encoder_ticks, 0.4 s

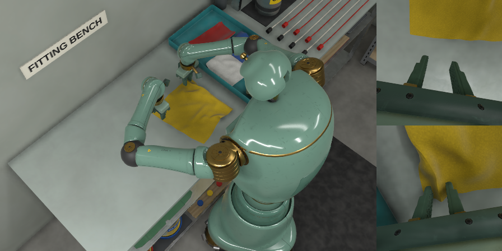R joints 77 17 -82 62 98 -95 -109, 614 -119 773, 0 1 -100, -7 100 1, 24. L joints 84 35 -83 98 110 -103 4, 535 141 871, 0 -7 -100, -100 1 0, 40. Torso joints 287. Base. Camera -161 704 2330, 34 -36 -87, -72 -69 1
2925,2238,1112,2755,3163,966,804,24,3008,2449,1105,3168,3304,871,2096,40,287,0,0,2048

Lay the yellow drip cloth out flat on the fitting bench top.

2922,2247,1115,2754,3164,967,796,33,3008,2449,1105,3167,3304,871,2096,40,287,0,0,2048
